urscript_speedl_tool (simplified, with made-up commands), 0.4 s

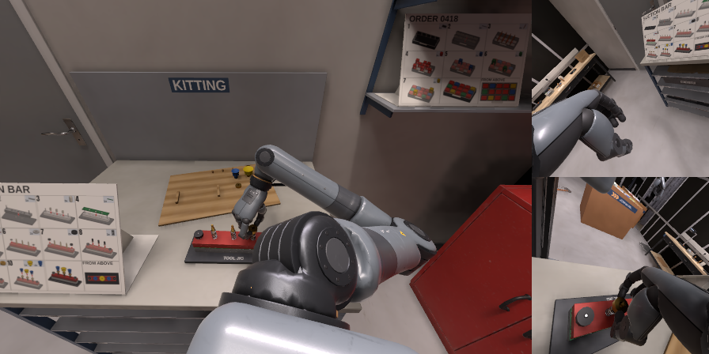R -42 469 366, 0 100 0, -66 0 -75, 11, tips 17 27 108, 25 64 109, 6 45 64, -14 42 57. L -456 287 -292, 0 100 0, 87 0 -49, 32, tips 17 -22 124, 26 -71 124, 6 -71 124, -13 -40 67. Base. Head -77 36. Camera 1415, 0 59 80, 100 0 0

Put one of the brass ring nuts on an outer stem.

right: speedl(in_tool([-0.001, -0.001, 0.001, 0.00, 0.00, 0.00]), a=5)
right: rq_move(215)
right: set_thumb([-0.005, -0.014, 0.004])
right: set_index([0.000, 0.018, 0.002])
right: set_middle([0.000, 0.000, 0.000])
right: set_ring([0.000, -0.004, 0.002])
left: speedl(in_tool([0.000, 0.000, 0.000, 0.00, 0.00, 0.00]), a=5)
left: rq_move(170)
left: set_thumb([0.000, 0.000, 0.000])
left: set_index([0.000, 0.000, 0.000])
left: set_middle([0.000, 0.000, 0.000])
left: set_ring([0.000, 0.000, 0.000])
set_base([0.000, 0.000, 0.000])
set_head([0.00, 0.00])
